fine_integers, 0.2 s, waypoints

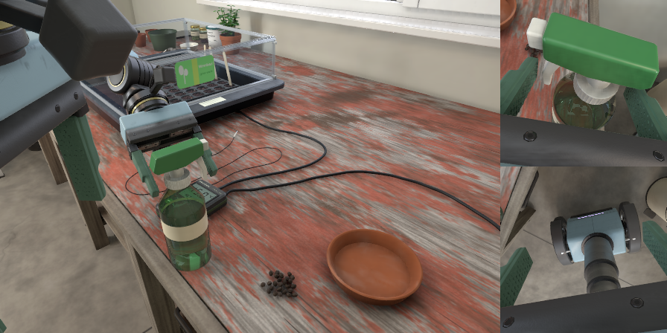R 422 -12 301, 0 0 -100, 0 -100 0, 110. L 426 258 167, 52 -66 -54, -78 -62 0, 86. Camera 578 -163 458, -9 84 -54, 100 9 -3
42164,-1217,30067,31415,0,3,11000,42628,25776,16679,21982,-10645,11981,8600

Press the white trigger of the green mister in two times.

42153,-1221,30066,31417,-1,0,11000,42776,25634,16510,21993,-10653,11985,8600
